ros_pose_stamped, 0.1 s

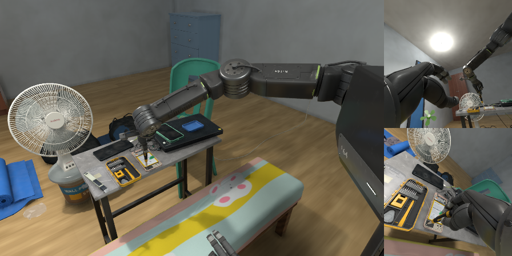R 678 -267 104, -2 -5 -100, 47 -88 4, 6, tips 12 30 104, 20 49 105, 5 49 104, -9 36 47, -18 35 42. L 399 81 110, 54 -82 -19, -42 -7 -90, 40, tips 13 -13 104, 20 -66 105, 5 -66 105, -9 -34 56, -18 -33 50. Camera 416 414 602, 11 -86 -50, -99 -12 0
right_pose: {position: {x: 0.6779, y: -0.2673, z: 0.1037}, orientation: {x: 0.970, y: 0.241, z: -0.017, w: 0.024}}
right_gripper: {position: 0.0058}
right_thumb: {thumb_x: 0.0121, thumb_y: 0.0303, thumb_z: 0.1037}
right_index: {index_x: 0.0195, index_y: 0.0486, index_z: 0.1047}
right_middle: {middle_x: 0.0049, middle_y: 0.0488, middle_z: 0.1041}
right_ring: {ring_x: -0.0088, ring_y: 0.0363, ring_z: 0.0470}
right_little: {little_x: -0.0184, little_y: 0.0352, little_z: 0.0424}
left_pose: {position: {x: 0.3988, y: 0.0814, z: 0.1101}, orientation: {x: -0.367, y: 0.680, z: -0.632, w: 0.059}}
left_gripper: {position: 0.0404}
left_thumb: {thumb_x: 0.0126, thumb_y: -0.0129, thumb_z: 0.1045}
left_index: {index_x: 0.0200, index_y: -0.0661, index_z: 0.1050}
left_middle: {middle_x: 0.0050, middle_y: -0.0657, middle_z: 0.1054}
left_ring: {ring_x: -0.0085, ring_y: -0.0336, ring_z: 0.0556}
left_little: {little_x: -0.0181, little_y: -0.0330, little_z: 0.0500}

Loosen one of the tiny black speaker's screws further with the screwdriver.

right_pose: {position: {x: 0.6780, y: -0.2674, z: 0.1011}, orientation: {x: 0.970, y: 0.241, z: -0.017, w: 0.024}}
right_gripper: {position: 0.0000}
right_thumb: {thumb_x: 0.0137, thumb_y: 0.0472, thumb_z: 0.0969}
right_index: {index_x: 0.0176, index_y: 0.0396, index_z: 0.1012}
right_middle: {middle_x: 0.0046, middle_y: 0.0399, middle_z: 0.0996}
right_ring: {ring_x: -0.0091, ring_y: 0.0357, ring_z: 0.0468}
right_little: {little_x: -0.0181, little_y: 0.0352, little_z: 0.0424}
left_pose: {position: {x: 0.3989, y: 0.0815, z: 0.1100}, orientation: {x: -0.367, y: 0.681, z: -0.631, w: 0.059}}
left_gripper: {position: 0.0403}
left_thumb: {thumb_x: 0.0127, thumb_y: -0.0129, thumb_z: 0.1045}
left_index: {index_x: 0.0200, index_y: -0.0664, index_z: 0.1055}
left_middle: {middle_x: 0.0050, middle_y: -0.0658, middle_z: 0.1055}
left_ring: {ring_x: -0.0086, ring_y: -0.0340, ring_z: 0.0550}
left_little: {little_x: -0.0179, little_y: -0.0330, little_z: 0.0500}
